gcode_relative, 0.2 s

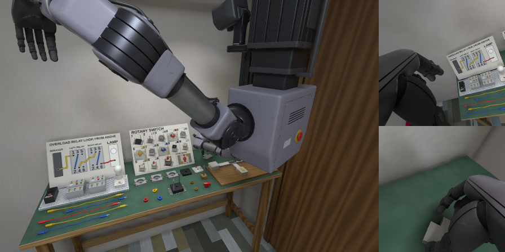R 591 -307 43, 21 1 -98, 5 -100 0, 29, tips 15 16 125, 23 77 126, 5 43 75, -11 40 67, -27 38 60. L 371 564 739, 0 0 -100, -100 0 0, 96, tips 15 12 123, 26 -105 124, 5 -106 125, -16 -106 122, -40 -102 103. Base. Camera -294 642 746, 70 -62 -35, -66 -75 1

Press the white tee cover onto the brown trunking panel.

T1 G91 G1 X0.2 Y0.1 Z-2.1 A0.0 B0.0 C0.0 S29.1
